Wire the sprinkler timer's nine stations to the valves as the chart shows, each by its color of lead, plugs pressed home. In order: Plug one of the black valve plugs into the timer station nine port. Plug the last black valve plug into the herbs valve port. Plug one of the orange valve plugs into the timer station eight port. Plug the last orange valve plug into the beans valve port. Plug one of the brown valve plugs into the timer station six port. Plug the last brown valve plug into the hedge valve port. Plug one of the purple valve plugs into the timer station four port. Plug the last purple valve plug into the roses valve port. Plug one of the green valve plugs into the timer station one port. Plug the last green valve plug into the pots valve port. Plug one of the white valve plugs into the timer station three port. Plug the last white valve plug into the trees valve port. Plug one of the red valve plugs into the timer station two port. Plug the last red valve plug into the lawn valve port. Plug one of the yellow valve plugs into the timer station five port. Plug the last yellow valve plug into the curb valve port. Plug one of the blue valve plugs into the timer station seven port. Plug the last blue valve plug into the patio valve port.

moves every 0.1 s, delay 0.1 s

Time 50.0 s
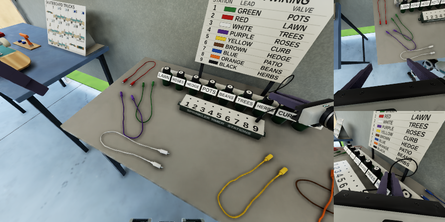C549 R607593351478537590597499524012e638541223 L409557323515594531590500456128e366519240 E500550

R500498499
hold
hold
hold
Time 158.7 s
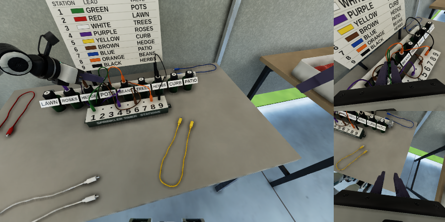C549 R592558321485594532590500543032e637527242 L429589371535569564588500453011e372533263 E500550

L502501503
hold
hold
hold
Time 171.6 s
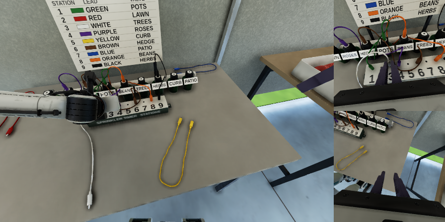C549 R592558321485594532590500543032e637527242 L439607351482568571597500524012e386531282 E500550

L500512499e503502503
L500512499
L500513499
hold
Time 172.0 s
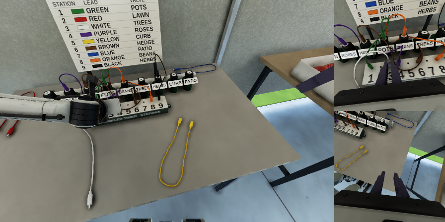C549 R592558321485594532590500543032e637527242 L439609351482567572597500524012e386532283 E500550

hold
L500507499
L500505499
L500502499
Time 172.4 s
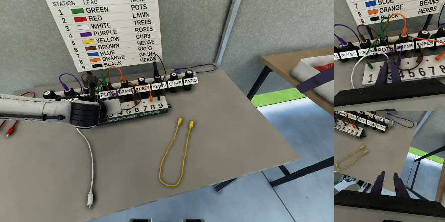C549 R592558321485594532590500543032e637527242 L439609351482567572597500525012e386532283 E500550

L500500498
hold
hold
L500499499
hold
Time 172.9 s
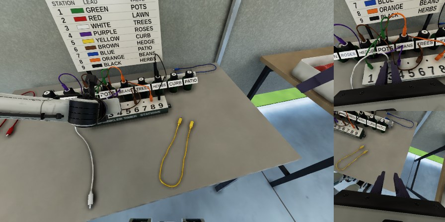C549 R592558321485594531590500543032e637527242 L439609351482568571597500524012e386532282 E500550

L500500499
L500503498
L500506498
L500510498
L500512498
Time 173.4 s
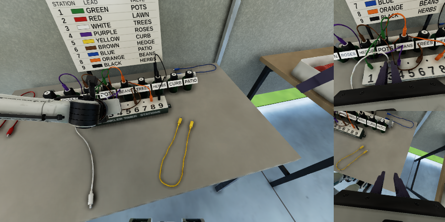C549 R592558321485594532590500543032e637527242 L439609351482567572597500524012e386532283 E500550

L500513498
hold
L500510498
L499507498
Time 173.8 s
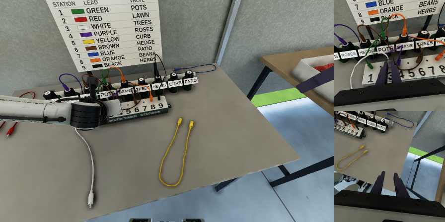C549 R592558321485594532590500543032e637527242 L439609351482566573597500525012e386533283 E500550

L500504498
L500502498
L500501498
hold
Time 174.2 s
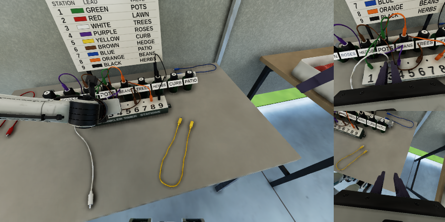C549 R592558321485594531590500543032e637527242 L439609351482568571597500524012e386532282 E500550

hold
L500501498499500500515
L500501498499500500512
hold
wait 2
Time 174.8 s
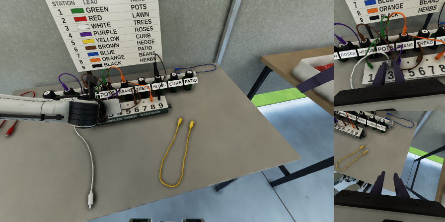C549 R592558321485594532590500543032e637527242 L439609350482568571597500524027e386532282 E500550

hold
L500499499
L501496497
L502491494499500499500e499493498
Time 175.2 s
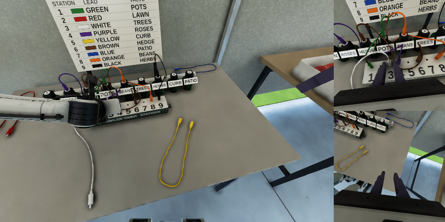C549 R592558321485594532590500543032e637527242 L439609350482568571597500524024e386532282 E500550

L503485490497500499500e497488496
L504476485493500498500e496482493
L504467480487499497500e495475490
L504462476481499496505e493473487
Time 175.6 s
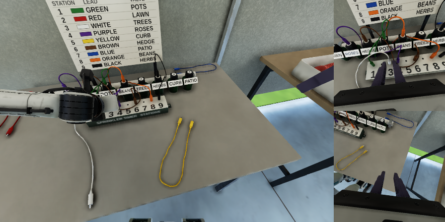C549 R592558321485594531590500543032e637527242 L440602346484572567597499524024e384527280 E500550

L505460473476499494500e495473487
L505465467473499493506e498477490
L504473460471499493500
L503485453471499492505
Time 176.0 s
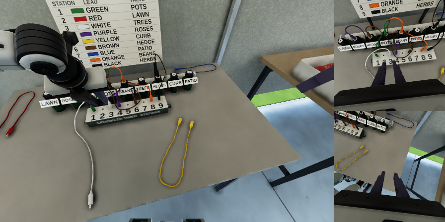C549 R592558321485594532590500543032e637527242 L442586333490591539597500526027e382516275 E500550

L501499449471500492500
L498509447471500492500
L497514447470499492500e493511495
L497517448470498493500
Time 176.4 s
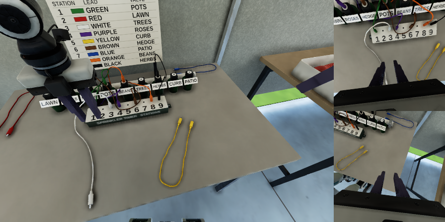C549 R592558321485594532590500543032e637527242 L442583312501600498597499526032e380517272 E500550

L497519450471499493500
L496522454472499492500
L496526458473499492500
L497530464477499494500
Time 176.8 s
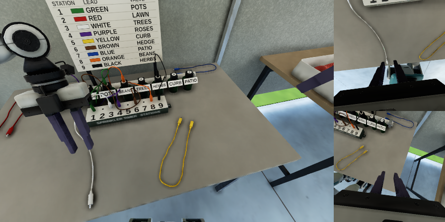C549 R592558321485594532590500543032e637527242 L441592290513589456596500528032e377525271 E500550

L499534471483499495500e502518505
L501533478490500497500
L502529484495500499500
L502523491
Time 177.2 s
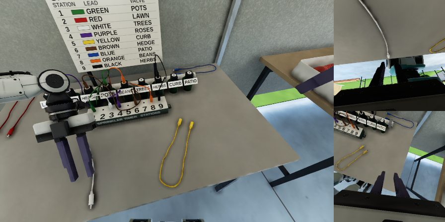C549 R592559321485594532590500543032e637527241 L440605277520573434596500529032e377534272 E500550

L501515496
L500507498
L500503499
hold
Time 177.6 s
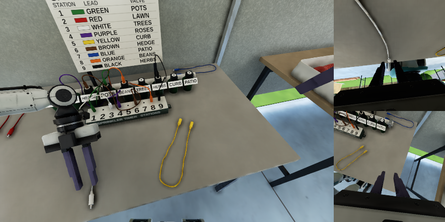C549 R592559321485594531590500543032e637528241 L441614274520571432596500529032e377537272 E500550

L500500500
hold
L501503497500500500496
L502509492
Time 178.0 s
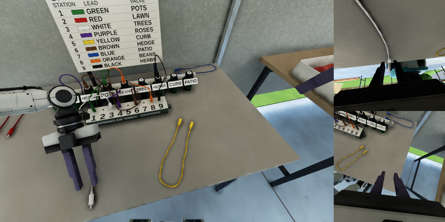C549 R592559321485594532590500543032e637528241 L441614273520571433596500529032e377537272 E500550

L503513488500500500494
L504513485500500499504
L504512487
L503509491
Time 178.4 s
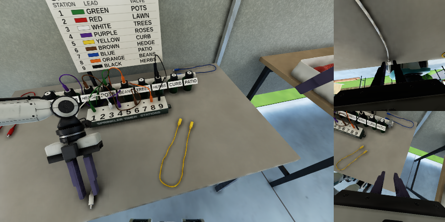C549 R592559321485594532590500543032e637528241 L442620268520571432596500529026e377539271 E500550

L501506495
L500502498
hold
hold
L500501500500500500474
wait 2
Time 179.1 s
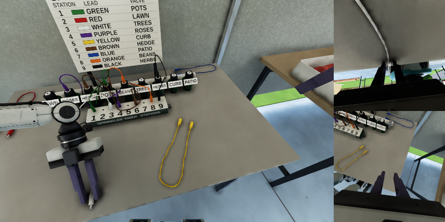C549 R592559321485594532590500543032e637528242 L443621266520571432596500529026e377541271 E500550

hold
hold
hold
hold
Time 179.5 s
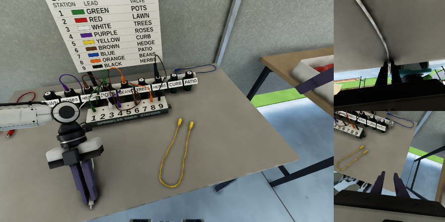C549 R592559321485594532590500543032e637528242 L443621266520571433596500529012e377540271 E500550

hold
L501496500
L501490502502500501500
L502479510505500502500
L505468518509500503500
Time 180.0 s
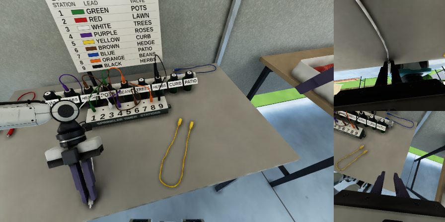C549 R592559321485594531590500543032e637528241 L443620266520571433596500529012e376540270 E500550

L508459527515501504500e499475499
L510454533520501506500e502471502
L511453538522501507500e507469506
L511456542523501507500e511470509
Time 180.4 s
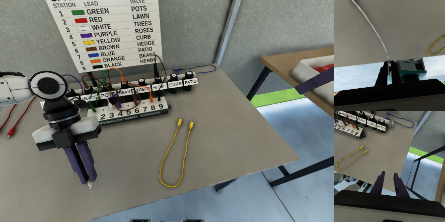C549 R592560321485594532590500543032e637528241 L446603278514586451596500528012e376530270 E500550

L513462549524501506500e516472513
L516469556524501506500e521473518
L519475562525501507500e526475521
L520479565526501507500e529478521
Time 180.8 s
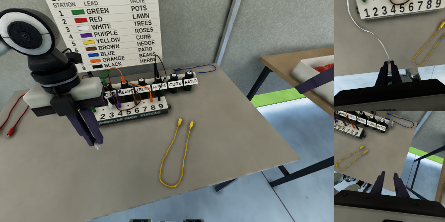C549 R592559321485594532590500543032e637528242 L452585299504599485596500527012e383517276 E500550

L521482566526501506500e529481519
L521484566526501506500e529484518
L520488567526501506500e531489518
L520491569527501506500e532493518
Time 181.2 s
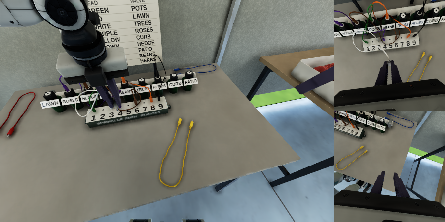C549 R592559321485594532590500543032e637528242 L461577328494597523597500526012e396508285 E500550

L520493569527501506500e533497518
L519495567525501506500e533501517
L515504558521501505500e529508516
L511514546517501504500e521514514
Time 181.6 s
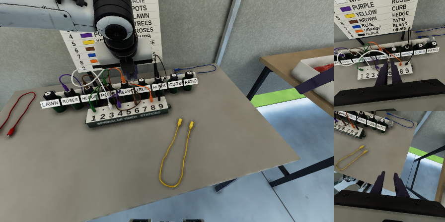C549 R592559321486594532590500543032e637528242 L469573354486583554597500525012e411506293 E500550

L505528533511501502500e515520513
L499538523505501501500e508522510
L496535517
L495526515
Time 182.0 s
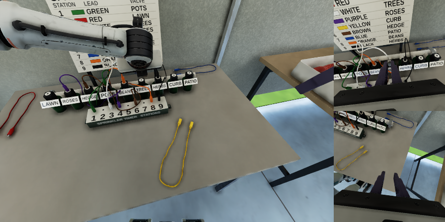C549 R592559321485594532590500543032e637528241 L473583373483569570597500524012e419514299 E500550

L495515514
L495507514
L496503510
L498501507
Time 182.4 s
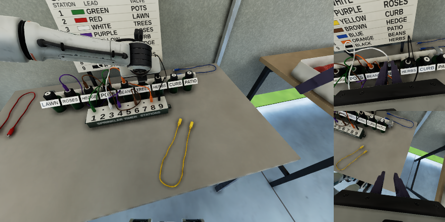C549 R592559321485594532590500543032e637528241 L471591380483569570597500524012e420519300 E500550

hold
hold
hold
hold
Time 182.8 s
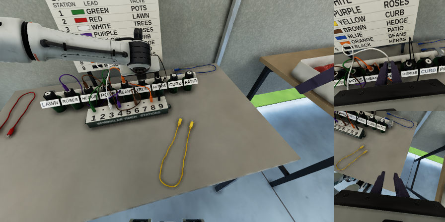C549 R592559321485594532590500543032e637528241 L471591382483569570597500524012e421520301 E500550

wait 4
L499503500
L499506500
L499508500
L500509500
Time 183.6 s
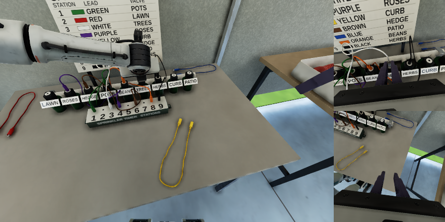C549 R592559321485594532590500543032e637528241 L470592382483569570597500524012e420520301 E500550

L500509500
L500510500
L500512500
L500514500e503502501
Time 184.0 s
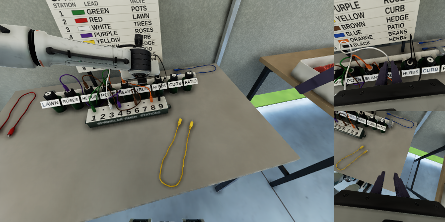C549 R592559321485594532590500543032e637528242 L470594382483568571597500524012e421522301 E500550

Le503502501
hold
L500507500
L500504500
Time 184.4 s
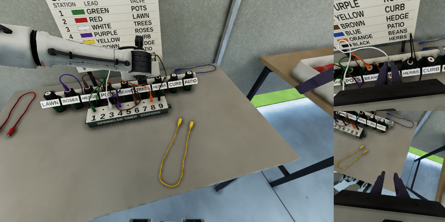C549 R592559321485594532590500543032e637528242 L470595382483567572597500524012e421522302 E500550

L500501500
L500499500
hold
hold
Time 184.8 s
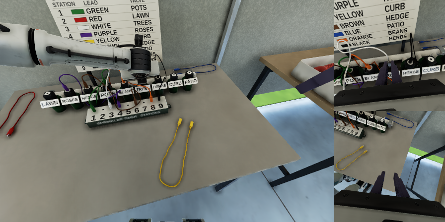C549 R592559321485594531590500543032e637528242 L470595382483569571597500524012e421521301 E500550

hold
L500498500
hold
hold
L500498500500500500514
L500498500501500500511
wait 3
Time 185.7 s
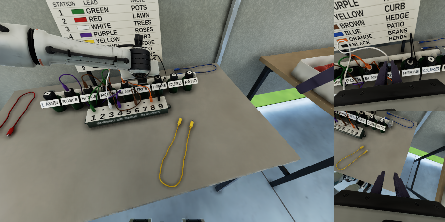C549 R592559321485594531590500543032e637528242 L470594382483569571597500524022e421521301 E500550

hold
L500500498
L501497496
L502490493499500500500
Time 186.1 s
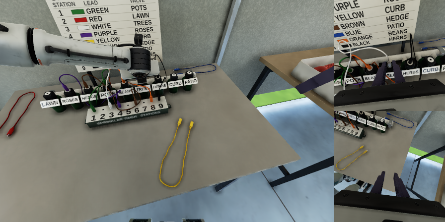C549 R592559321485594532590500543032e637528242 L470594382483568571597500524023e421521301 E500550

L503484487
L504477481498500499500
L503469477496500499500e493477492
L497467475494500499504
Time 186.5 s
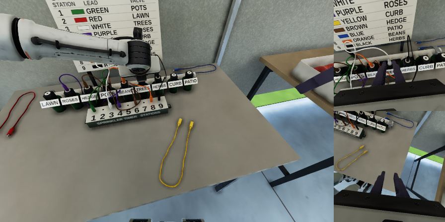C549 R592559321485594531590500543032e637528242 L472587376484570570597499523023e419517299 E500550

L486471474492500499500
L471480476491500498508
L455490479491499498500
L444498480491500498500e452500471
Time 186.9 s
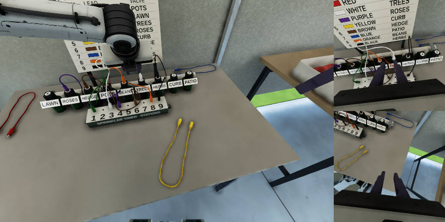C549 R592559321485594531590500543032e637528241 L465575365486577562597500523031e409509293 E500550

L439502480491500498500e451504466
L438503480491500498500e454510464
L439502481491500498500e461511464
L440501482491499498504e466512464
